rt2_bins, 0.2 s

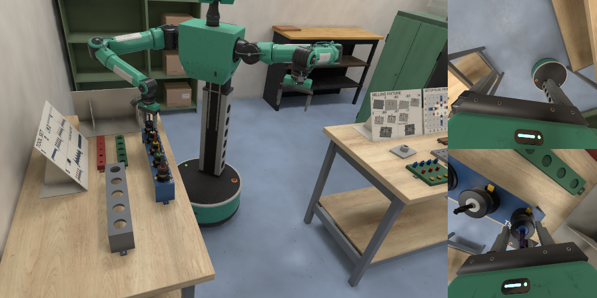R 469 -155 153, 0 0 -100, -15 -99 0, 57. L 437 548 424, 0 0 -100, 0 -100 0, 110. Base. Camera 1658 649 960, -79 -25 -56, -36 93 9

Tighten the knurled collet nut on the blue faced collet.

0 128 127 128 129 128 211 122 128 128 128 128 128 128 0 128 128 128
